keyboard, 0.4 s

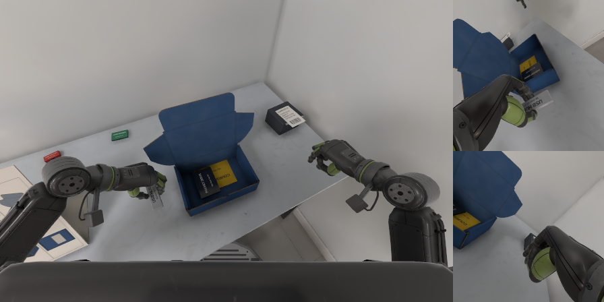R 263 455 282, -19 91 38, -42 -42 81, 0, tips 21 44 81, 17 48 124, 6 43 74, -10 40 66, -22 39 60. L -224 511 202, -1 100 0, -85 -1 -53, 24, tips 14 -25 124, 23 -64 126, 7 -65 125, -10 -43 56, -22 -42 51. Base. Head 0 55. Camera 1418, 0 82 57, 100 0 0

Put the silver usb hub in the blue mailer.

L> d69 r5 w23 e6 x15
